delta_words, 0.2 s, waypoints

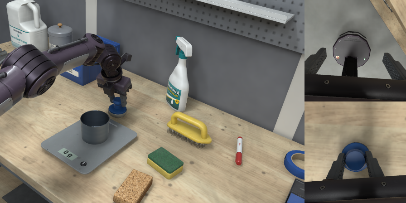R -62 620 980, 16 94 30, 89 0 -46, 38. L -659 438 697, 0 100 0, 99 0 17, 110. Camera 1573, 5 53 85, 100 -10 0

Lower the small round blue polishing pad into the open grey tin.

R left 1 up 28 tipaway 0 close 38 L right 0
